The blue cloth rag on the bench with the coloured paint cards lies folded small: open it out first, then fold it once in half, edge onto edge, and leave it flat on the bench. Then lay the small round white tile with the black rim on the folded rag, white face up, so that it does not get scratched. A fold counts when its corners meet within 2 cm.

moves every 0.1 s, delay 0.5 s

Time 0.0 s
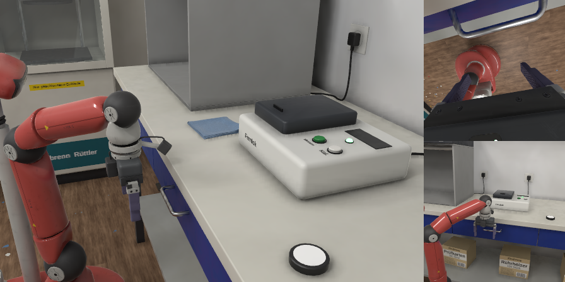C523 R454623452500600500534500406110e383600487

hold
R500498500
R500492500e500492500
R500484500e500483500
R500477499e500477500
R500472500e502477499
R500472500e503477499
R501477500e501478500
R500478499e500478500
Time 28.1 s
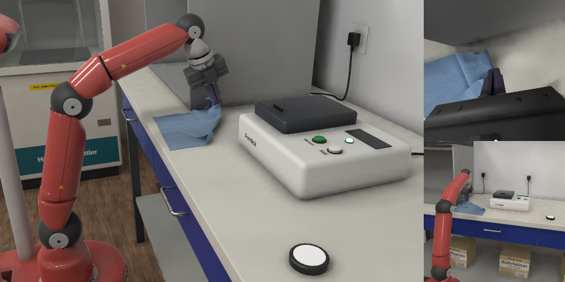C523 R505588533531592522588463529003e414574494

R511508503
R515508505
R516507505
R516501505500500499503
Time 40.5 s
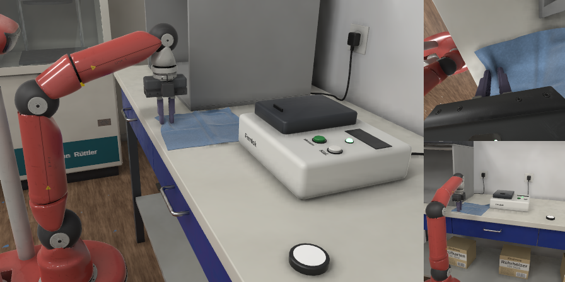C523 R469598520500600500596500529017e395572489

hold
hold
hold
hold
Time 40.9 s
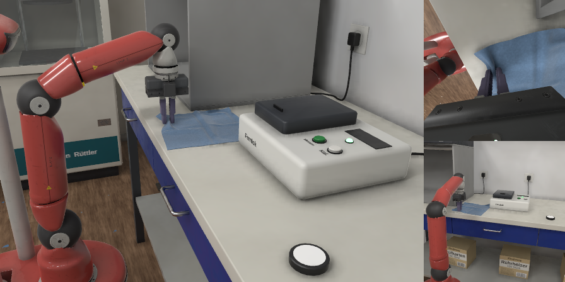C523 R470598521500600500596500529011e396572489

hold
hold
R500501499501500500497
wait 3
R501501499500500500497
hold
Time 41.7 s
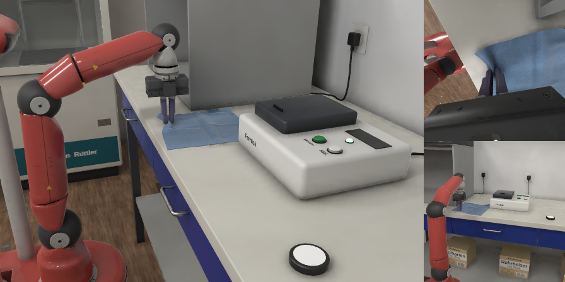C523 R470598521500600500596500529008e396572489

hold
R500501499
R500500499
R503492500500500499500
R506482501501500498500
R511470503503500496500
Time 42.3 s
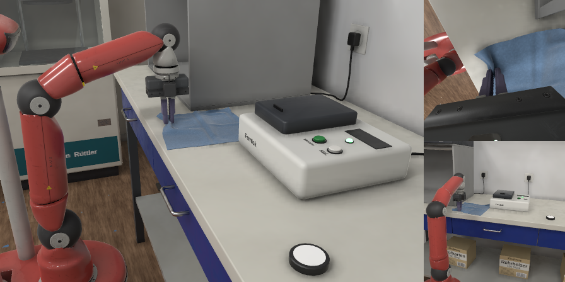C523 R470598521500600500596500529007e396572489

R517464504504500495500
R525464507506500492500
R532470509508500489500
R537478511510500485500
R540488512511500484500
R541501512510500486500
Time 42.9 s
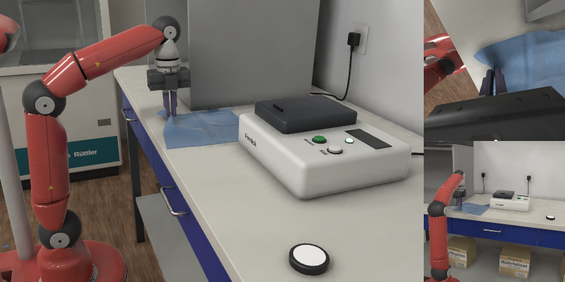C523 R473591522502600502596497529007e399572490

R539513512508500490500
R532522509505500494500
R524526507502500497500
R516522504
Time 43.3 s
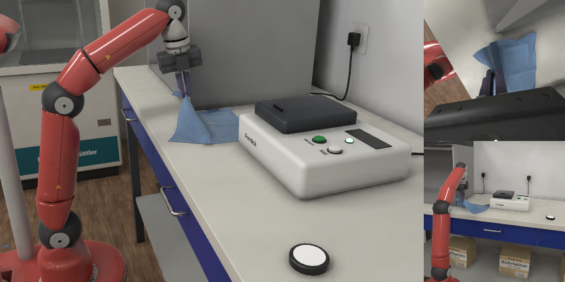C523 R485579526517598512594480528007e409573493

R510517503500500499504
R506509501
R503504500500500500509
R503501500
